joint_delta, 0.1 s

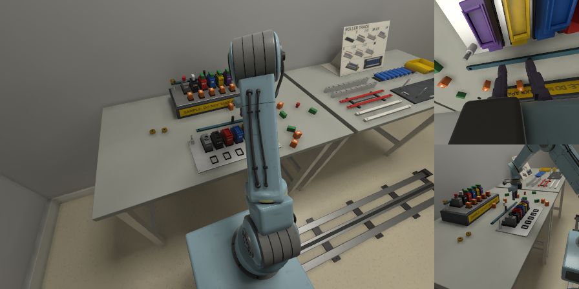R joints 5 35 -25 95 1 63 127, 552 -202 101, 0 0 -100, 2 100 0, 29. Torso joints 452. Base. Head -20 50. Camera 12 158 616, 60 -23 -77, -35 -94 0

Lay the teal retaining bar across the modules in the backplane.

R464538500445508519546497 B500500500
